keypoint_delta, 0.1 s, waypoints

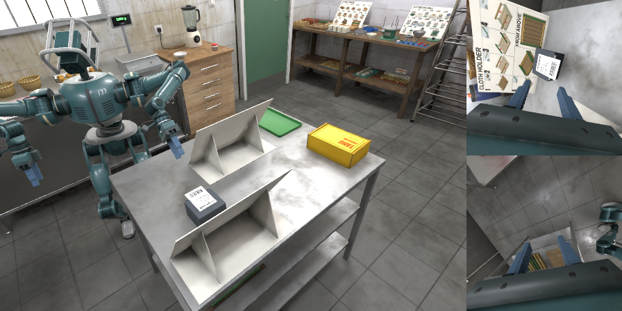R -809 654 777, 11 97 -22, -42 25 87, 52. L -246 599 826, 42 71 -57, -42 70 57, 54. Base. Camera 1634, -4 60 80, 100 6 0

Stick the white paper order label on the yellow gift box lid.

R500500501503498494499501502 L525574468496499497495499496 B500501500
